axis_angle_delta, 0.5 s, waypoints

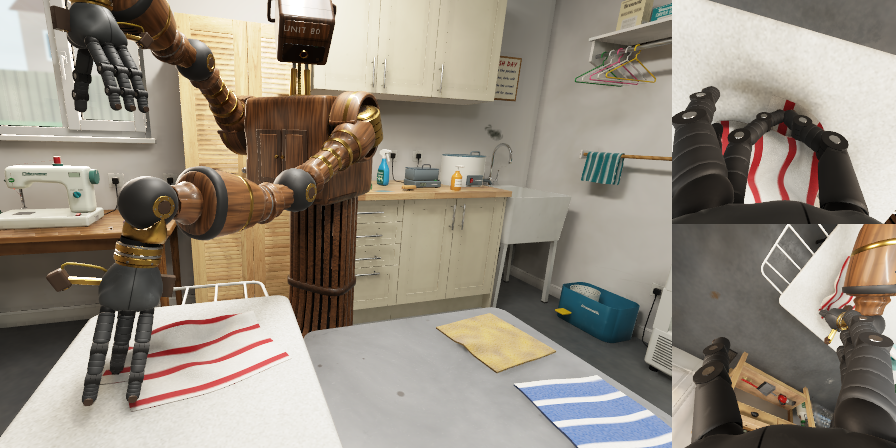R 675 13 1268, 0 0 -100, 0 100 0, 126, tips 0 -75 145, 23 74 147, 0 74 147, -23 74 147. L 802 193 898, 27 -6 -96, -55 -83 -10, 0, tips 0 7 144, 23 -78 145, 0 -4 146, -23 -82 143. Camera 1039 666 1220, -86 -45 -24, -47 88 3

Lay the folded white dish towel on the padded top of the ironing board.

right position: 0.1 0.0 0.0
left position: 1.2 1.5 -0.3; rotation: -0.22 -0.15 0.96 3.2; thumb: 0.0 -1.4 -0.7; index: 0.0 0.0 0.0; middle: 0.0 2.3 -1.4; ring: 0.0 0.5 0.2
